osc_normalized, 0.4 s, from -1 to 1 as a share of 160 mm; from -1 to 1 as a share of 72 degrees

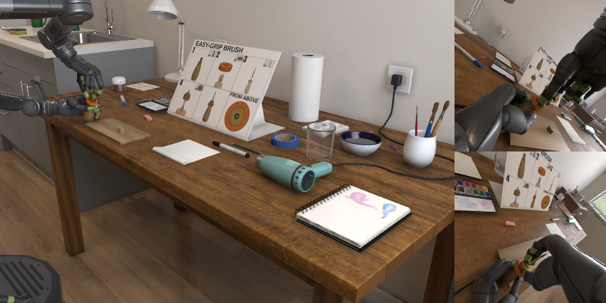R 465 -44 109, -1 -2 -100, 59 -81 1, 15, tips 13 31 123, 23 62 125, 6 60 123, -10 43 56, -22 42 51. L 465 -47 61, 18 -98 -12, -98 -16 -12, 0, tips 16 -44 121, 20 -57 123, 4 -54 122, -12 -62 120, -28 -63 109. Base. Camera -193 -1395 476, 64 67 -37, 72 -69 0

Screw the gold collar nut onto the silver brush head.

[-0.005, 0.044, 0.015, 0.000, 0.000, 0.000, 1.00, -0.011, -0.040, 0.016, 0.002, 0.021, 0.001, 0.001, 0.018, 0.004, 0.000, 0.007, -0.001, 0.000, 0.000, 0.000, -0.008, 0.013, 0.001, 0.000, 0.000, 0.000, 1.00, -0.004, 0.074, 0.028, 0.003, -0.080, 0.030, 0.000, 0.000, 0.000, 0.000, 0.000, 0.000, 0.001, -0.007, 0.000, 0.000, 0.000, 0.000]
